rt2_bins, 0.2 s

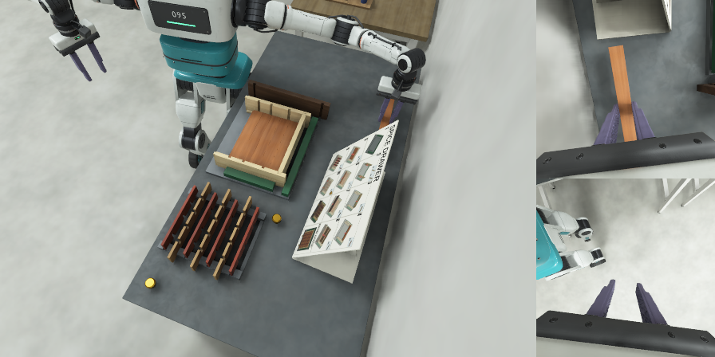R 328 -272 198, 0 0 -100, 87 -50 0, 47. L 191 748 76, 1 1 -100, -12 -99 -1, 27. Base. Camera 1073 516 1021, -49 -11 -86, -23 97 0

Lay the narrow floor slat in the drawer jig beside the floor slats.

0 128 128 128 128 128 128 161 123 102 144 128 128 128 255 128 128 128
